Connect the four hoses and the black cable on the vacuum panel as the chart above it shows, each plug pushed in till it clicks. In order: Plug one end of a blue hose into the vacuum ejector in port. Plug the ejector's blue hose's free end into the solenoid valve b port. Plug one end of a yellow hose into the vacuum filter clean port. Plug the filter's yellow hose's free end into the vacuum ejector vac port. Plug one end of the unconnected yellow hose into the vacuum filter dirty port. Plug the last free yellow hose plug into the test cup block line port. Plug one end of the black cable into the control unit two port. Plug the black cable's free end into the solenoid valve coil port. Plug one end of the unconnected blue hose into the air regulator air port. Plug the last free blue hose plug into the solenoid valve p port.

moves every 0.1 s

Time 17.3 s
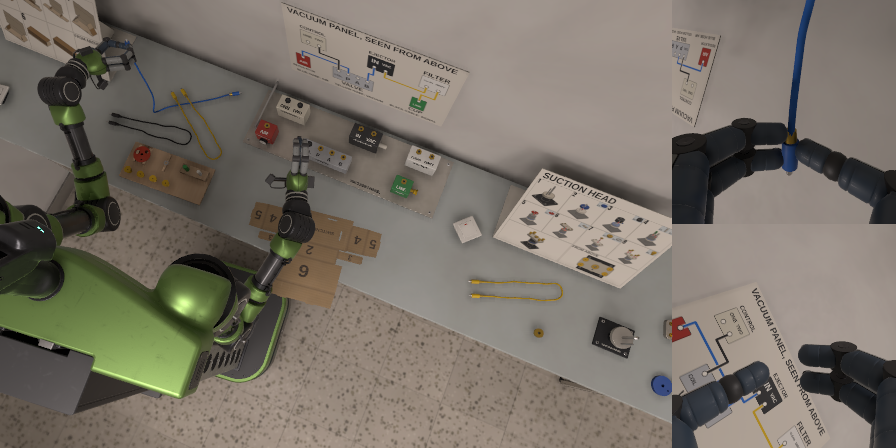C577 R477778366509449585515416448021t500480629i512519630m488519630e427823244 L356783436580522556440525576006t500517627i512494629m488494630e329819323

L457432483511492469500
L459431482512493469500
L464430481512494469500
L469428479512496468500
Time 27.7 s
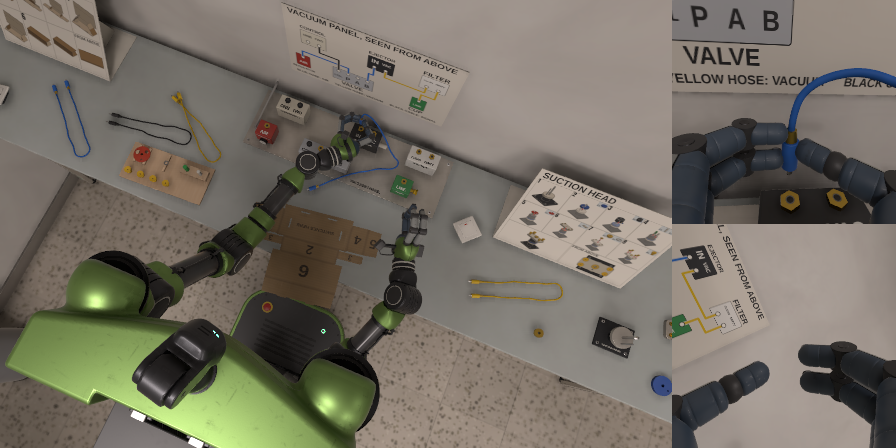C577 R552778320518449584510416446021t500480629i512519630m488519630e488823204 L521828405546506589589505454006t500517627i512494629m488493631e427813296

hold
hold
L499499499
hold
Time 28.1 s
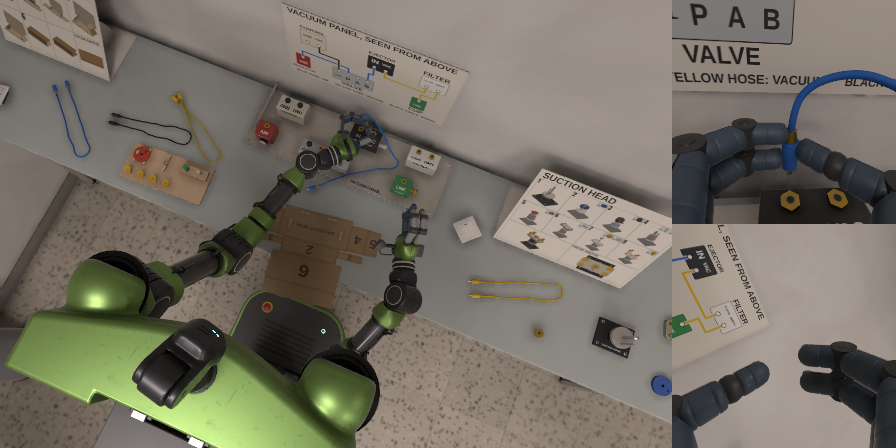C577 R552778320518449584510416447021t500480629i512519630m488519630e488823204 L521828405546507589589505454006t500517627i512494629m488493631e427813296

hold
hold
L500511498
L501521497
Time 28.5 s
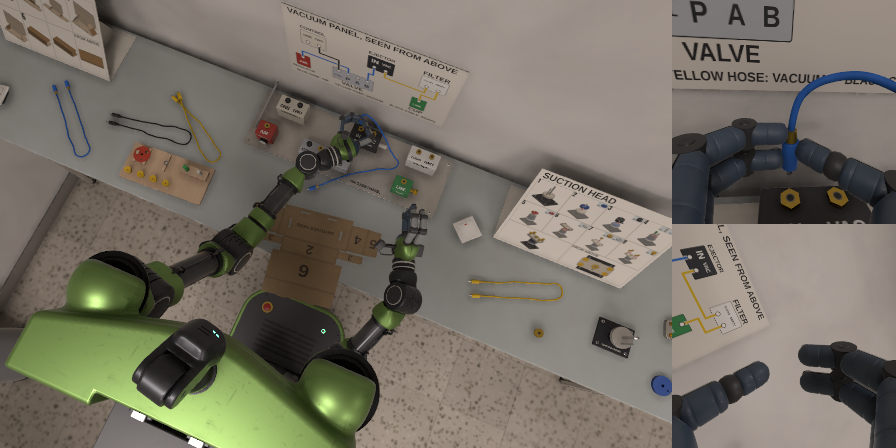C577 R552778320518449584510416446021t500480629i512519630m488519630e488823204 L521830405546507589589505454006t500517627i512494629m488493631e427813296

L501523497
L501517497
L500510498
L499507498
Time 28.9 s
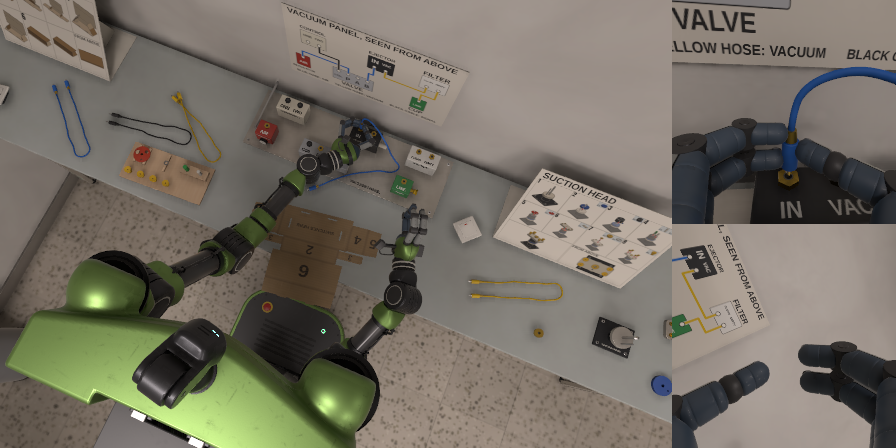C577 R552778320518449584510416447021t500480629i512519630m488519630e488823204 L521836405546507589589505454006t500517627i512494629m488493631e428812297

L499505499
L499504499
hold
hold
